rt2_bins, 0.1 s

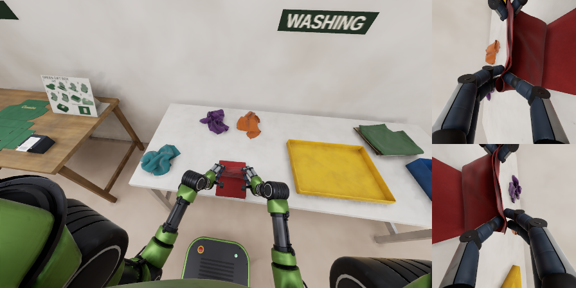R 500 -88 139, 80 47 -37, 42 0 91, 0, tips 0 -8 147, 12 8 148, -12 11 147. L 499 34 138, 80 -47 -37, -42 0 -91, 0, tips 0 6 143, 12 -7 145, -12 -7 147. Base. Head 8 52. Camera 106 10 861, 61 9 -79, 14 -99 0

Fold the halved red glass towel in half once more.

0 135 128 134 128 125 128 255 128 128 128 128 128 128 128 128 128 135 128 134 129 125 128 255 128 128 128 128 128 128 128 128 128 128 128 128 128 128
